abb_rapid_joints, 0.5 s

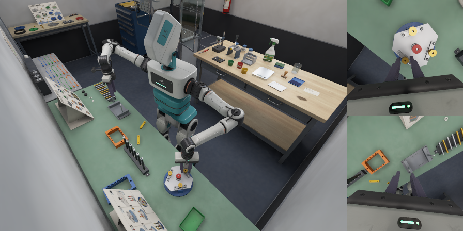R joints 139 65 -118 119 -65 96 101, 355 -295 1111, 0 0 -100, -77 -64 0, 37. L joints 108 77 -117 103 -89 80 -113, 413 436 930, 0 0 -100, 68 -73 0, 34. Torso joints 399. Base. Camera 863 730 1935, -53 -46 -71, -65 76 0
T_ROB_R: MoveAbsJ [139.1,65.1,-117.6,119.5,-64.6,96.0,101.3], vmax, fine, tool0;
T_ROB_R: g_MoveTo 36.8;
T_ROB_L: MoveAbsJ [107.9,77.1,-117.2,102.6,-88.5,79.6,-112.8], vmax, fine, tool0;
T_ROB_L: g_MoveTo 33.7;
Set_torso [399.3];
Set_base [0.0,0.0,0.0];

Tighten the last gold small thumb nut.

T_ROB_R: MoveAbsJ [139.3,65.0,-117.5,119.2,-64.3,96.3,101.3], vmax, fine, tool0;
T_ROB_L: MoveAbsJ [111.5,76.5,-121.0,102.4,-87.4,79.2,-50.8], vmax, fine, tool0;
Set_torso [396.7];
Set_base [-0.1,0.0,0.0];
